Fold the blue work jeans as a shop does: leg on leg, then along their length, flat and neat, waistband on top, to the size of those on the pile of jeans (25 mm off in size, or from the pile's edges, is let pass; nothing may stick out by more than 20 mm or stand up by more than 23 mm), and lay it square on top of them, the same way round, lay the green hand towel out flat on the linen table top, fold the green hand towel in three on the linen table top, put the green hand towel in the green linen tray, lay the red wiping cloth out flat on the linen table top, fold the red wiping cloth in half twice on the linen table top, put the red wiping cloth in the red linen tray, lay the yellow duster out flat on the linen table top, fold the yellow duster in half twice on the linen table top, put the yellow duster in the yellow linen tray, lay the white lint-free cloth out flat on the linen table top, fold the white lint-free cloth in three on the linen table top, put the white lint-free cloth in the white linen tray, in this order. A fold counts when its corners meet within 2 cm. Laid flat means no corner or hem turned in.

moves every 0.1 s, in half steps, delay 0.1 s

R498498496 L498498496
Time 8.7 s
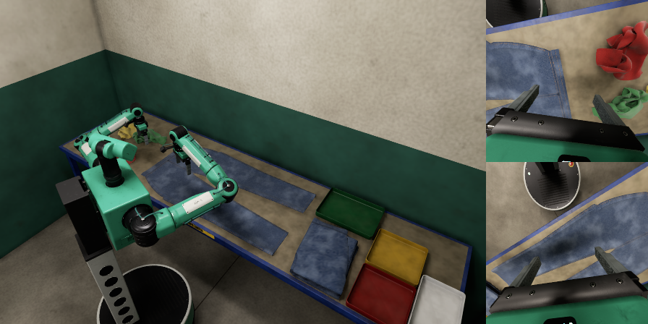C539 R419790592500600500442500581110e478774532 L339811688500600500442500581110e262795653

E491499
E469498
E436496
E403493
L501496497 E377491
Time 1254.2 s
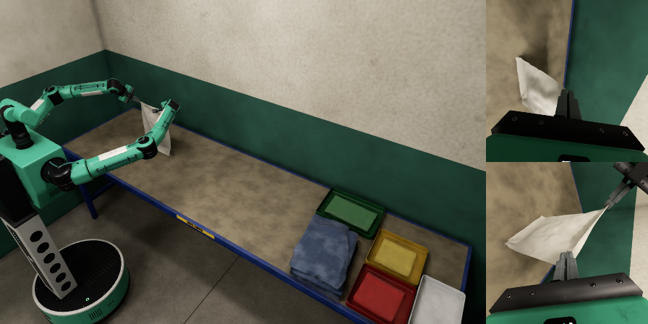C539 R368782720453560565465420549002e373756593 L322777753542575551547433558002e206746714

hold
hold
hold
hold
hold
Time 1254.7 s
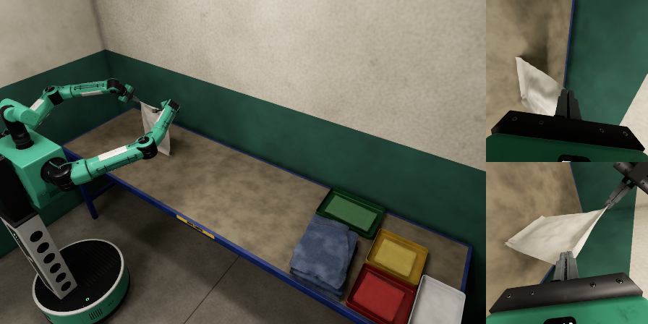C539 R368782720454560565465420549002e373756593 L322776753542575551547433558002e206746714

hold
hold
hold
hold
hold
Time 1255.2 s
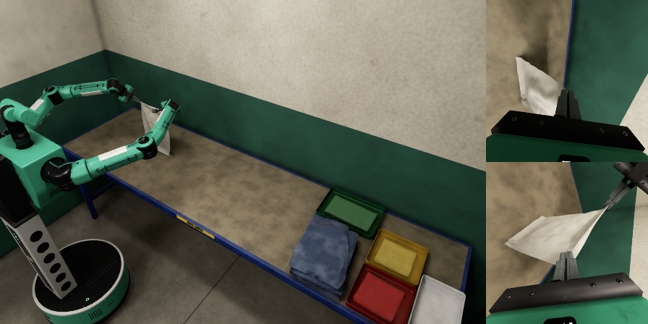C539 R368782720454560565465420549002e373756593 L322776753542575551547433558002e206746714

hold
hold
R501496502 L499496503
R503494505 L503494508502500499500
R505492511 L508492512
R507490514501502502500 L509490513502500499500
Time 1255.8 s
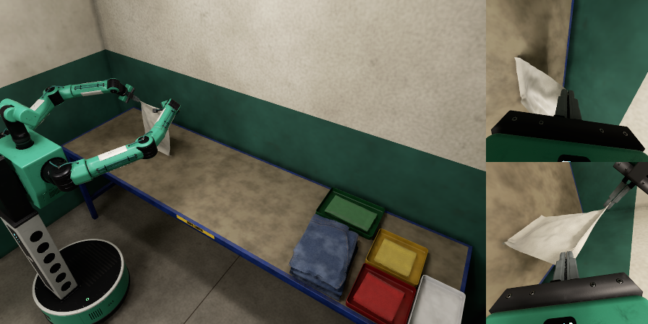C539 R369782721453560565464420549002e373756594 L322776754543574552547433558002e206746714

R507490514 L509488513503500498500
R509490513 L509488516
R509488513502500499500 L509490516
R508488512 L507490514502502499500
R507490510 L507490510503502498500
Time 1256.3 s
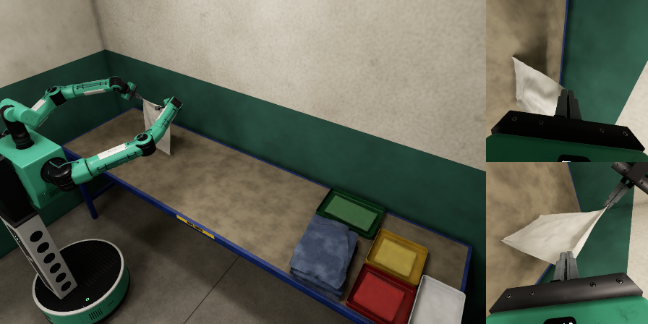C539 R372780725453559566465420548002e369756600 L325774758543573553546432557002e210746712

R505492507 L503492508
L499496503
R497496499501502502500
hold
R498498497
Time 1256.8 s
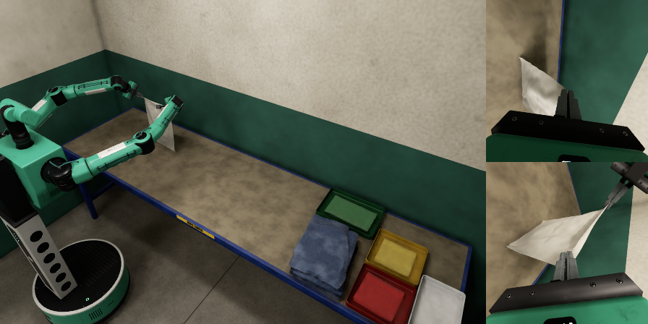C539 R373778727453559566466419548002e367756603 L327773760544572553546431555002e211746712

hold
hold
hold
B506500500
B516500500
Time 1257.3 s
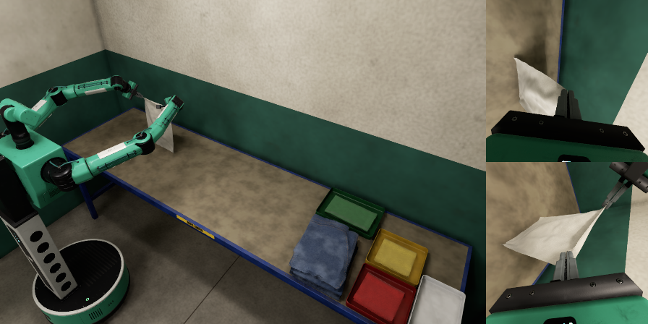C539 R373778727453559566466419548002e368756603 L327773760544572553546431555002e211746712

B527500500
B535500500
B540500500
L499496498 B541500500
B538500500
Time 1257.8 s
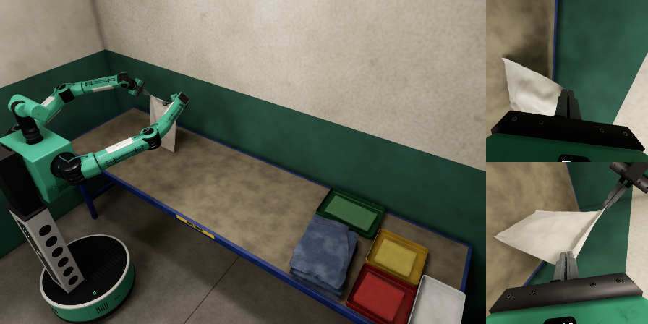C539 R382779740453559566466419548002e375757616 L336774773544572553546431556002e220747724

B532500500
B523500500
B512500500
hold
hold
